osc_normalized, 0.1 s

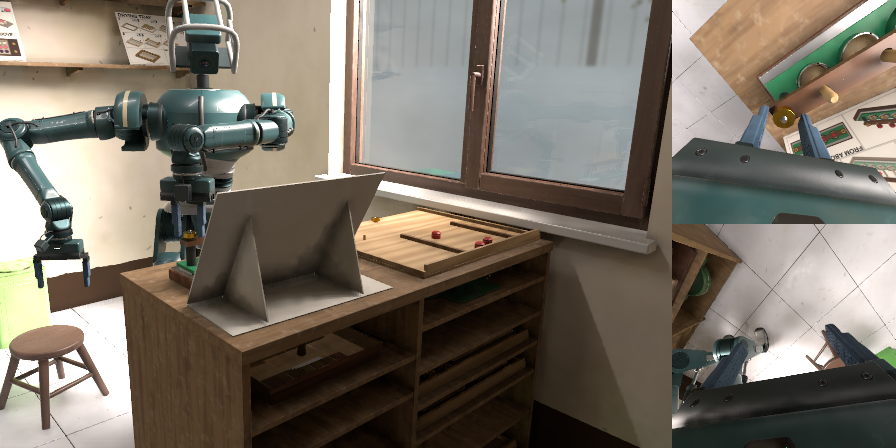R 281 -380 683, 0 0 -100, 0 -100 0, 110. L 592 1 907, 1 -1 -100, 19 98 0, 42. Base. Camera 1866 144 1244, -96 14 -25, 15 99 2

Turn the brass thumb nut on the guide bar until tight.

[0.000, 0.000, 0.000, 0.000, 0.000, 0.000, -1.00, 0.000, 0.000, 0.000, 0.000, 0.000, 0.167, 0.23, 0.000, 0.000, 0.000]
